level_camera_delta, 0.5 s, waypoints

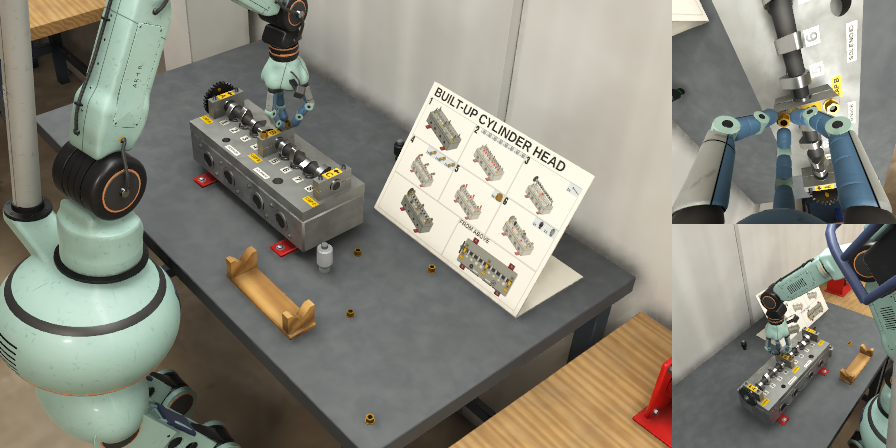R -93 978 1574, 1 100 1, -99 0 15, 18, tips 0 -17 146, 15 8 146, -14 8 146. Base. Camera 1988, 1 62 78, 100 -1 0

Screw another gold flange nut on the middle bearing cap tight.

R500500500499431500482t500504500i496498500m506496500 B500500500
